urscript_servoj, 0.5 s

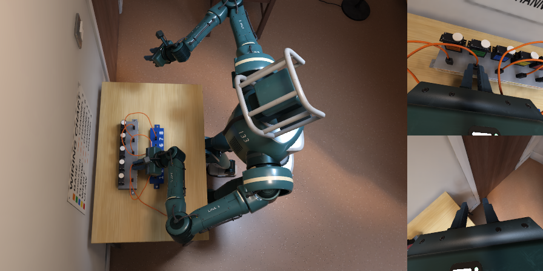R joints 84 84 -96 131 36 -79 -90, 435 -411 165, 58 -40 -71, -56 -83 1, 34. L joints 76 24 -111 111 18 -79 -74, 492 55 49, 75 -1 -66, -1 -100 0, 12. Torso joints 333. Base. Camera 422 465 1505, -14 -35 -93, -99 5 13
servoj([1.4622, 1.4651, -1.6720, 2.2920, 0.6291, -1.3731, -1.5710]) # right
rq_move(177) # right
servoj([1.3347, 0.4194, -1.9345, 1.9315, 0.3157, -1.3744, -1.2927]) # left
rq_move(228) # left
set_torso([0.333])
set_base([0.000, 0.000, 0.0000])

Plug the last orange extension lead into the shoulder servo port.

servoj([1.4631, 1.4628, -1.6712, 2.2894, 0.6314, -1.3740, -1.5726]) # right
servoj([1.3285, 0.4169, -1.9362, 1.9183, 0.3282, -1.3628, -1.2969]) # left
rq_move(255) # left
